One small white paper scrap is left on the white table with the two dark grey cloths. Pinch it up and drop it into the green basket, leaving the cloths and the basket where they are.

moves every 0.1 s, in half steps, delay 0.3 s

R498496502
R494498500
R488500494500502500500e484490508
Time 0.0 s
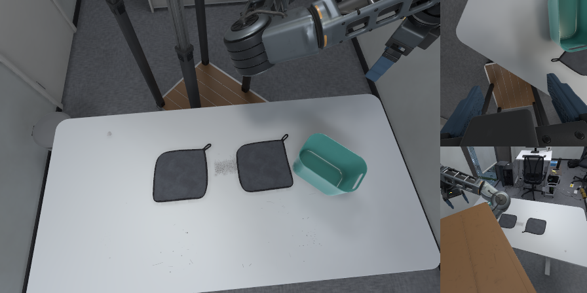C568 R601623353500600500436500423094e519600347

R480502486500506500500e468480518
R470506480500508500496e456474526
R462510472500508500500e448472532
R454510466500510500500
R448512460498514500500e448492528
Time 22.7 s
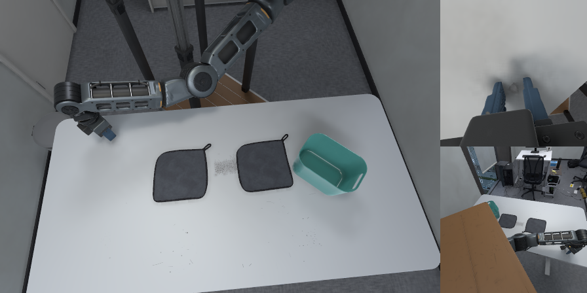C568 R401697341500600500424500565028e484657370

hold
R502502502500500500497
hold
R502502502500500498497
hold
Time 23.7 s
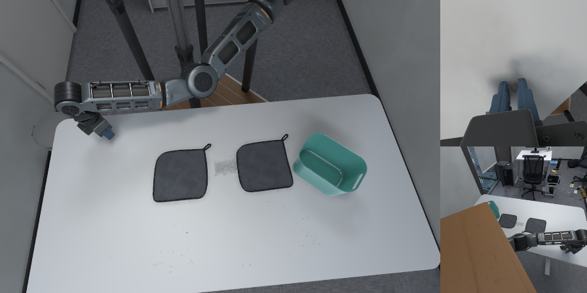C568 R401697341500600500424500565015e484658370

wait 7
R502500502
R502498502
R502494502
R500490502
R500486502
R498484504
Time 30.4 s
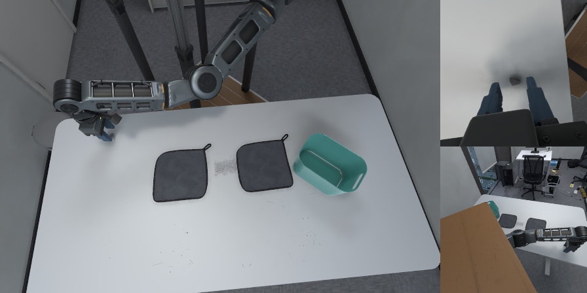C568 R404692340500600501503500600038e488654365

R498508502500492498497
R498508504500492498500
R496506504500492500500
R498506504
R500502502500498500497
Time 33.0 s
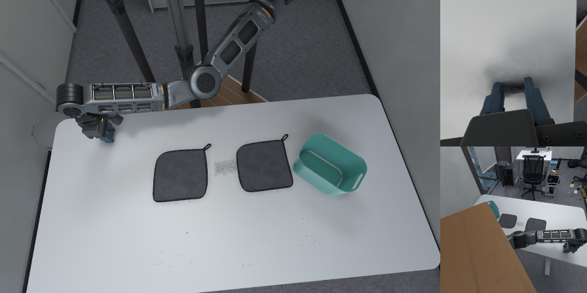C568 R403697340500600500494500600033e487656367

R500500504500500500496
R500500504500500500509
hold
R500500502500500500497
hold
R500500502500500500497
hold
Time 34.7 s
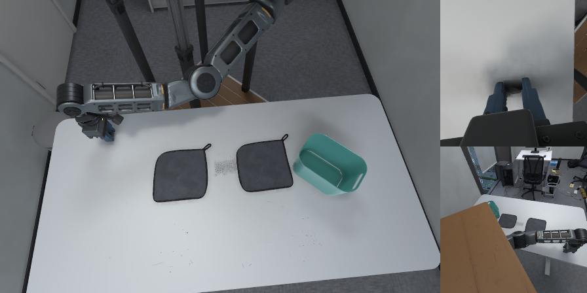C568 R403697340500600500495500600025e487656367

hold
R500500502
R500500502500498500497
hold
R500500502500500500497
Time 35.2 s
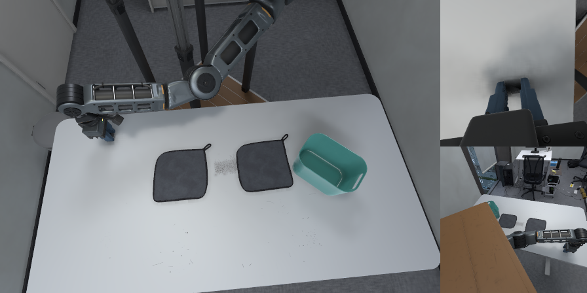C568 R403697340500600500495500600022e487656367

hold
R500500504500500500497
hold
hold
R500500504500500500496
R500500504500500500509
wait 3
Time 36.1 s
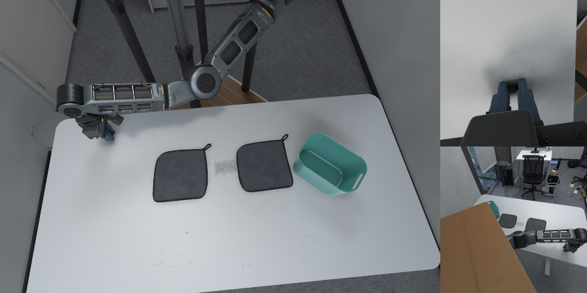C568 R403697340500600500494500600016e487656367

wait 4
R500498502
R500496502
R500492502
R500486502
R500482502
R502480502
R502476502
R502472502
R502470502
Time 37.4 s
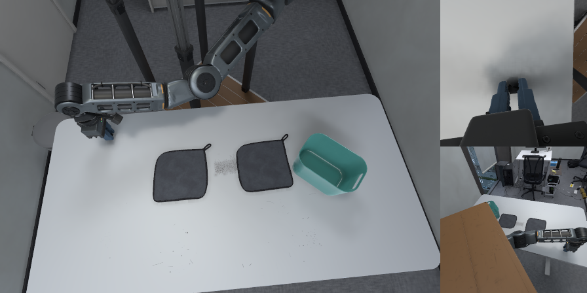C568 R403695339500600500494500600016e487655366

R502470500
R502478500
hold
hold
hold
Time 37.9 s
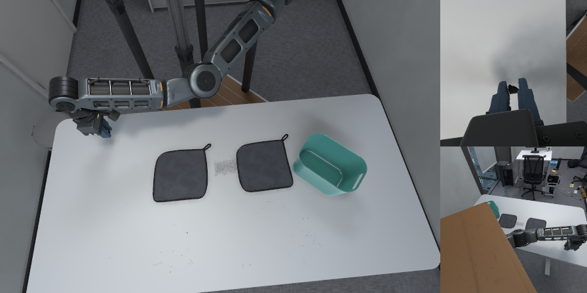C568 R404688339500600500494500600016e487653365

hold
hold
R500498504
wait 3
R504488502
R512478500
R518468496
R522462494e520484480
R530452490e530470468
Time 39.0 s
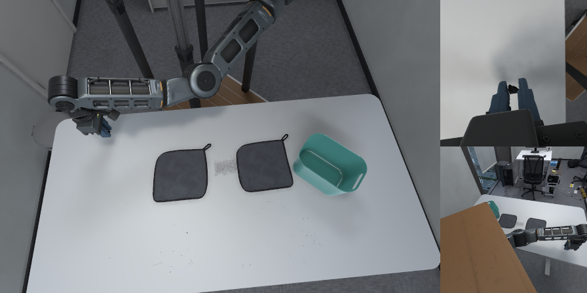C568 R404688339500600500494500600016e487652365

R538444486e540460460
R548436484e550450456
R554432484e558440454
R566436480e572438450
R578444474e584440450
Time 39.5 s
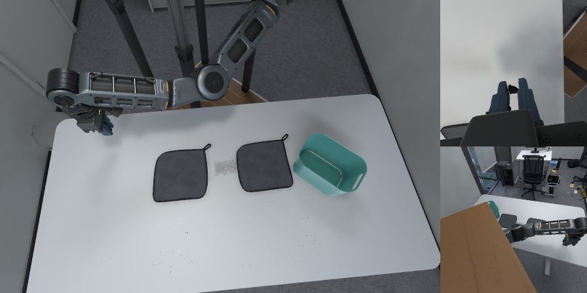C568 R410679336500600500494500600016e494647358

R588450470e596438454
R592456470e600432462
R594466472e602430470
R592472472e602428478
R590478474e598434486
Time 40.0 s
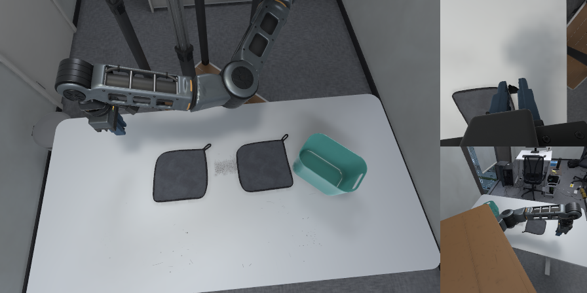C568 R430663329500600500494500600016e514631345

R588474476
R592480480e588476496
R596484480e592466502
R596482480e590464506
R594484478
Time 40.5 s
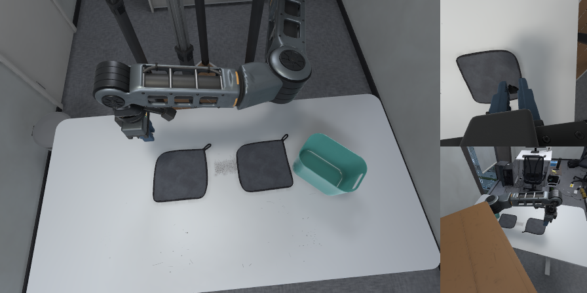C568 R451656321500600500494500600016e540615340

R594488480
R596486484e582498514
R596486488
R596488488
R596490488e580494524
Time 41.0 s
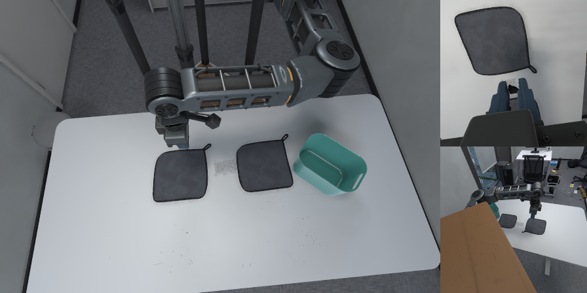C568 R479653314500600500494500600016e563610341

R598492488e582470534
R600494490e580470538
R600496490
R598496492
R598496494e568504538
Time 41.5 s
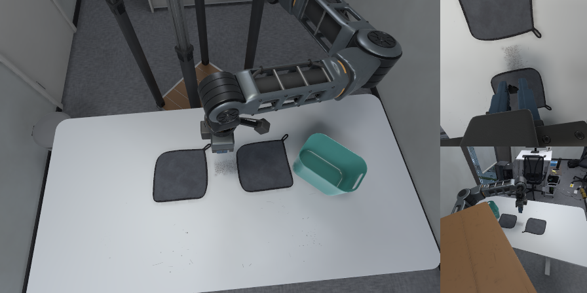C568 R505651310500600500494500600016e585607347

R598498494
R598498496
R598502498
R598504498e558508546
R598510500
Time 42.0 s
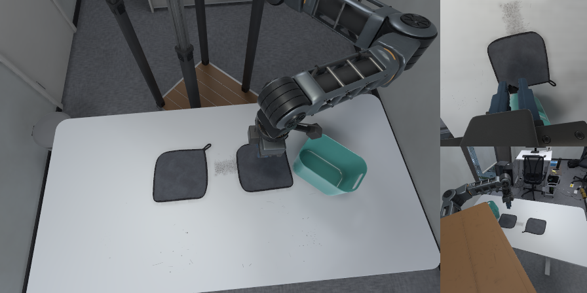C568 R531651307500600500494500600016e605607356

R598512500
R592514500
R586514500e542510542
R576516500
R568516500
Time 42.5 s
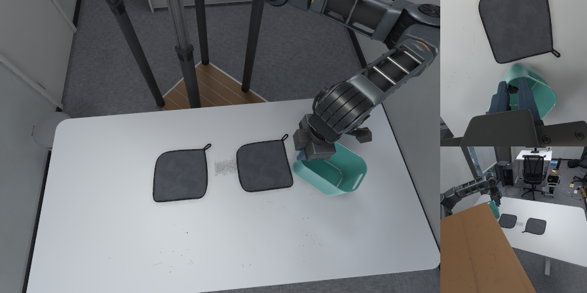C568 R558653306500600500494500600016e620611368

R554516500
R544512500
R532508502
R524506502
R512500502
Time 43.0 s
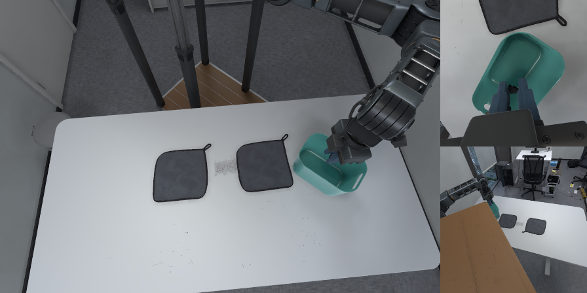C568 R577658305500600500494500600016e629615377

R504498500
hold
hold
hold
hold
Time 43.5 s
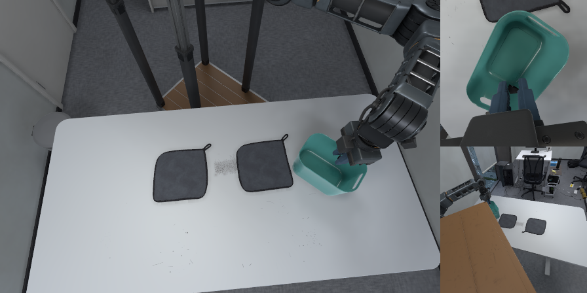C568 R583660305500600500494500600016e631616379

hold
R496496500
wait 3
R500502502
R500508502
R500520502
R498528504e504512504
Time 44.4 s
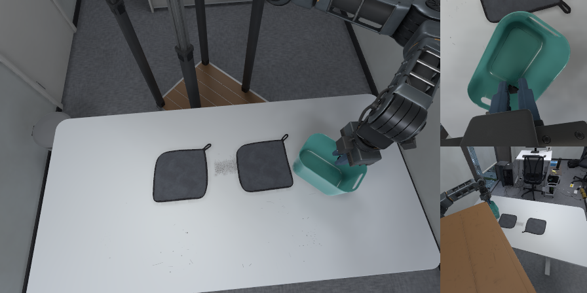C568 R583660304500600500494500600016e630616379

R498536504
R500536504
R500538502
R500536502
R500536502
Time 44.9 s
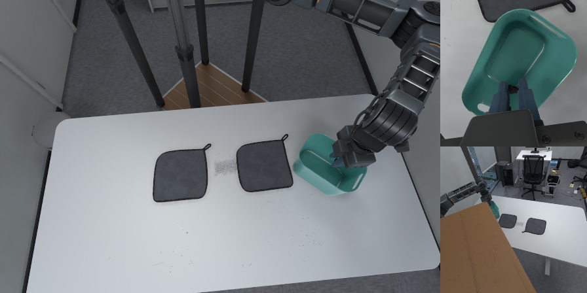C568 R583666305500600500494500600016e631619379

R500532500
R498524500
R498514500e500504500
R498506500
R498500502500500500518
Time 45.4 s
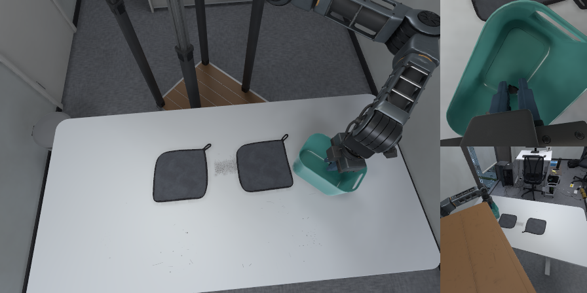C568 R583676305500600500494500600016e632626380

R498498502
hold
hold
hold
hold
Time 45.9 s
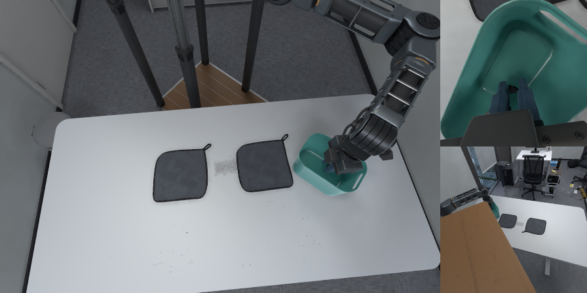C568 R583680305500600500494500600016e632627380

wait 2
R498488502
R498478502
R498468502
R500460502
R500446500
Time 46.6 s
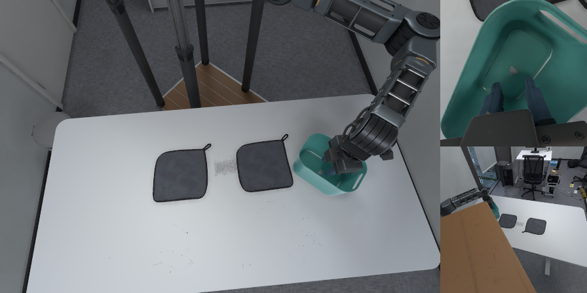C568 R583679305500600500494500600034e632626380

R500438500500500500508e496462498
R498438500
R498438502500500500522
R498436502
R500436502500500498530e494460500
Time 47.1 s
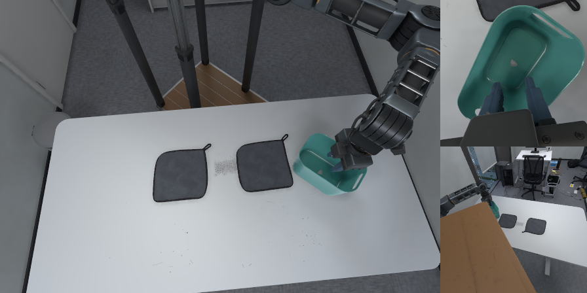C568 R583668304500600500494500600034e631620379

R498438502e494438506
R498436504500500500525e492434510
R502436504
R502438502500500500517
R498444500
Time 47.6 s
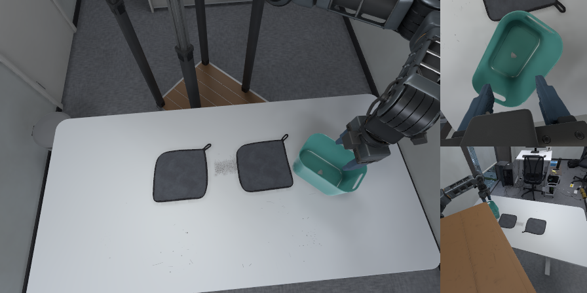C568 R583652304500600500494500600067e630609379

R496454500e492474500
R496464500
R496472500
hold
hold
